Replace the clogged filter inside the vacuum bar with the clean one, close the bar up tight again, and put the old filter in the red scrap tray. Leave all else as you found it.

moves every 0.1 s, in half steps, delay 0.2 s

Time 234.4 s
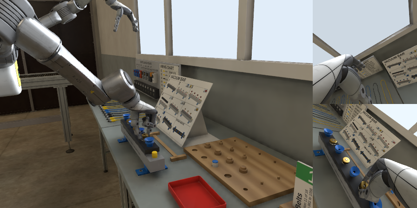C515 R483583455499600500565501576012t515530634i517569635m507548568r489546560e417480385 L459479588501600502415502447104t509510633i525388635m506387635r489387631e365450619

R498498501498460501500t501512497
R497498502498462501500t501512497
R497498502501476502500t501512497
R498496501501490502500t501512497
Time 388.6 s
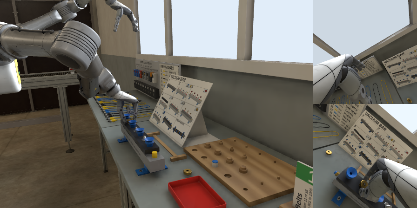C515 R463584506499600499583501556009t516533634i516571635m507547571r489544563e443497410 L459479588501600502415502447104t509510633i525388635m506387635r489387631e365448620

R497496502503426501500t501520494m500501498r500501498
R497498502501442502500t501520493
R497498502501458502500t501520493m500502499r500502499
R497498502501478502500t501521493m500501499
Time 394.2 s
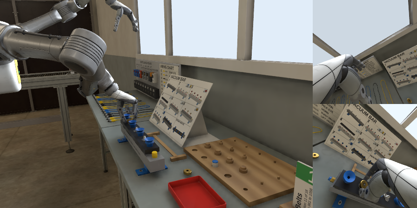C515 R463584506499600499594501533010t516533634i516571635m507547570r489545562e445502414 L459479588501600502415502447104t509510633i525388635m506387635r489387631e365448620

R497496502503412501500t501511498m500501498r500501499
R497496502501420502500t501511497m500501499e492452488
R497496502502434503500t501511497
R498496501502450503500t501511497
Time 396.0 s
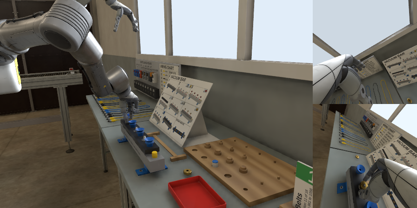C515 R463584506500600500535501594015t515529634i516573635m507548568r489546560e441487408 L459479588501600502415502447104t509510633i525388635m506387635r489387631e365448620

Rt500497500i500501500m500499505r500498504
R497498499500508500500m500499506r500497507
R497498499500520500500m500500506r500498508
R497498499500538500500m500500507r500500506
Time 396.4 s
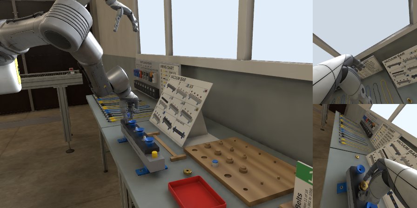C515 R463584506500600500535501594020t514525634i516575635m507548570r489545563e441488407 L459479588501600502415502447104t509510633i525388635m506387635r489387631e365448620

R496498501500556500500m500500502r500500504e502532499
R496498501499572498500m500500502
R497496502499582498500m500500502
R497498502499590498500
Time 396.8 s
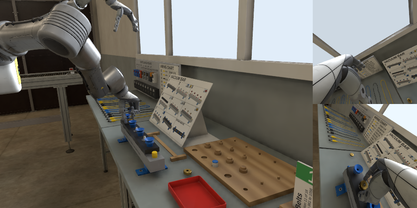C515 R463584506499600500562501578021t514525634i516576635m507547577r489543570e441494407 L459479588501600502415502447104t509510633i525388635m506387635r489387631e365449620

R497498502499594498500m500500502e533556558
R497498502499596498500m500500502
R497498502499594498500
R497502502497588499500e533552579
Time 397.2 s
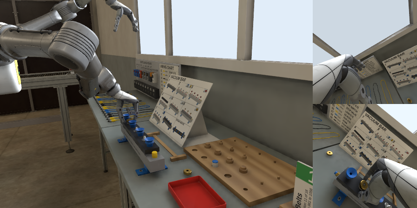C515 R463583506499600501597501526021t514524634i516576635m507547579r489543571e446504416 L459479588501600502415502447104t509510633i525388635m506387635r489387631e365448620

R497500502496578501500
R498498501494564499500
R497496502496550498500
R496496501497532499500
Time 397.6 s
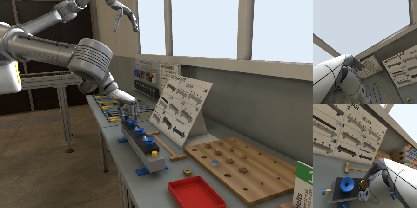C515 R463584507499600502595502467021t514524634i516576635m507547580r489543571e450513429 L459479588501600502415502447104t509510633i525388635m506387635r489387631e365448620

R496498501497516499500
hold
hold
hold
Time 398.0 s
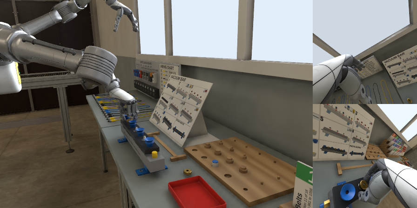C515 R463584507500600501586501449021t514524634i516576635m507547580r489543571e451516433 L459479588501600502415502447104t509510633i525388635m506387635r489387631e365448620

Rt501503500i500498500
Rt501505500i500497500
Ri500497500
Rt501504500i500497500
Rt501503500i500497500
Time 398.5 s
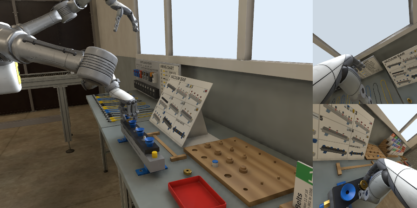C515 R463584507500600500586500449016t515529634i516574635m507547580r489543571e451516433 L459479588501600502415502447104t509510633i525388635m506387635r489387631e365448620

Rt501503500i500496500
Rt501503500i500501500
Rt500501500i500499500
Rt500504499i501494499m500500499r500500499
Rt500508498i501489498m500500496r500500497
R498498501500492500500t500510497i501488497
R498498501500478500500t501511497i501488497m500500496r500500497e500482486
R497498499500462500500t501511497m500500497r500500497
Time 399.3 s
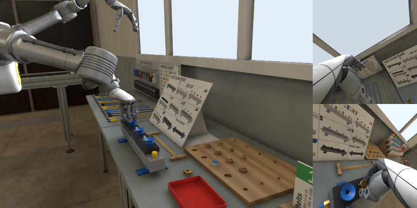C515 R463584507500600500586500450011t516532634i517572635m507547578r489543569e451516433 L459479588501600502415502447104t509510633i525388635m506387635r489387631e365448620

R497496499500444500500t501511497m500500497r500500497
R497498499501430502500t501511497m500500497r500500497
R497496499503418501500t501511497m500500497r500501497
R497496499503410501500t501511497m500500497r500501497e471446426
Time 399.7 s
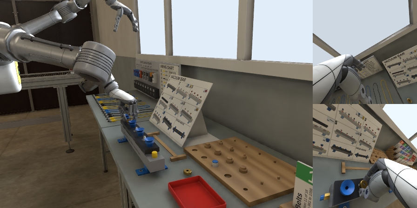C515 R463584507499600500598501479011t516532634i516571635m507547574r489543565e449510424 L459479588501600502415502447104t509510633i525388635m506387635r489387631e365448620

R496496501502404499500t500511497m500500497
R497498502502404499500t500511497m500500497r500501498
R497498502503406501500t500511497m500501498
R496496501503412501500t500511497r500501499e481446469
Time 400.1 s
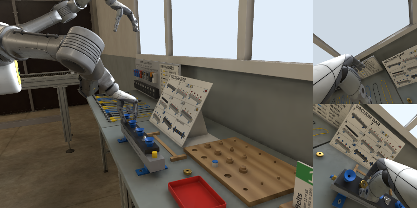C515 R463584506500600499591501541011t516532634i516571635m507547570r489544562e443500411 L459479588501600502415502447104t509510633i525388635m506387635r489387631e365449620

R497496499503420501500t500511497m499501499r500502499
R498498501501434502500t500511497
R498498501501450502500t500511497
R497496502501468502500t500511497
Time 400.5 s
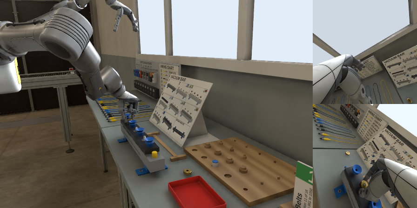C515 R463584506500600499552501585011t516532634i516571635m507548568r489546560e441490407 L459479588501600502415502447104t509510633i525388635m506387635r489387631e365448620

Rt500511497
R497498502501496502500t500511497
Rt500511497
Rt500511497
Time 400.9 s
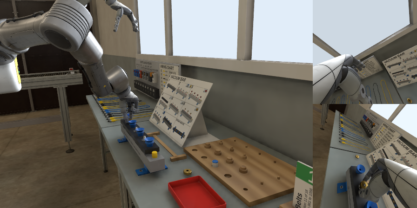C515 R463584506500600499535501594012t515532634i516570635m507548568r489547560e441487408 L459479588501600502415502447104t509510633i525388635m506387635r489387631e365448620

Rt500512497
R497498502t500506499i501495499
Rt500501500i500501500
Rt500499500
Ri500501500
Rt500500499i500501500
Rt500499500
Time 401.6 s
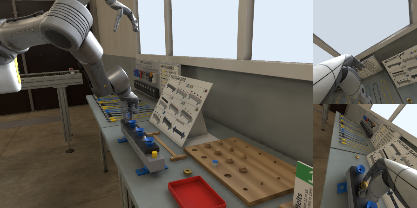C515 R463584506499600499534501594015t515529634i516571635m507548568r489547560e441487408 L459479588501600502415502447104t509510633i525388635m506387635r489387631e365448620

Rt500496500i500504500
hold
Rm500500501r500499501
Ri500502500m500499506r500498505
R497498499500508500500r500497507
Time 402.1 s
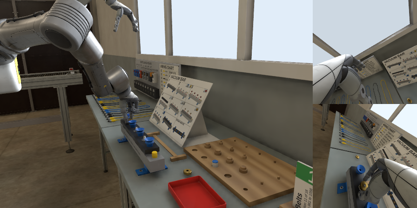C515 R463584507499600500535501594020t514526634i516575635m507548568r489547560e441487408 L459479588501600502415502447104t509510633i525388635m506387635r489387631e365448620

R497498499500522500500m500500506r500497507
R497498499499538498500m500500506r500499506
R496498501499556498500m500500506
R497498502500570500500m500499504
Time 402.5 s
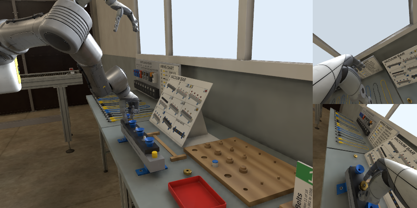C515 R463584506499600499548501588021t514525634i516577635m507547575r489543569e440490407 L459479588501600502415502447104t509510633i525388635m506387635r489387631e365448620

R497498502502582499500m500500502r500500501e515546521
R498498501499590498500m500500501
R498498501499596498500
R497498502499596498500
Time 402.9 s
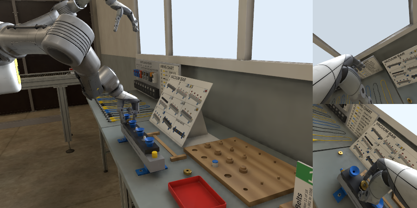C515 R463584506498600501587501550021t514525634i516577635m507547579r489543571e442499410 L459479588501600502415502447104t509510633i525388635m506387635r489387631e365449620

R496498501497594499500e536556580
R497498499496588498500
R498498501496578498500
R496498501496564501500e520534564
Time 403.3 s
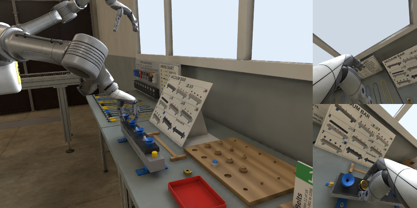C515 R463583507499600502599501486021t514525634i516577635m507547580r489543571e448510423 L459479588501600502415502447104t509510633i525388635m506387635r489387631e365448620

R496496501496550501500
R497496502497532499500
R497498502497516499500
hold
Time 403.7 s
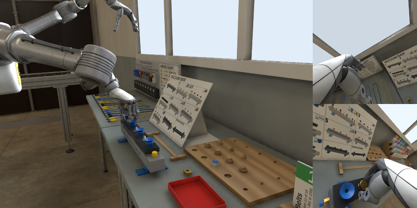C515 R463583507499600501587501451021t514525634i516577635m507547580r489543571e451516432 L459479588501600502415502447104t509510633i525388635m506387635r489387631e365449620

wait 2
Rt501503500i500497500
Rt501504500i500496500
Rt501504500i500496500
Rt501504500i500496500
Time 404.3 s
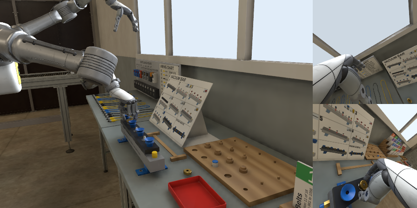C515 R463583507499600500586501449018t515527634i516576635m507547580r489543571e451516433 L459479588501600502415502447104t509510633i525388635m506387635r489387631e365449620

Ri500495500
Rt501503500i499500500
Rt501503500i500501500
Ri500495499
Rt500506499i501490498m500500498r500500498
Rt500506498m500500496r500500497
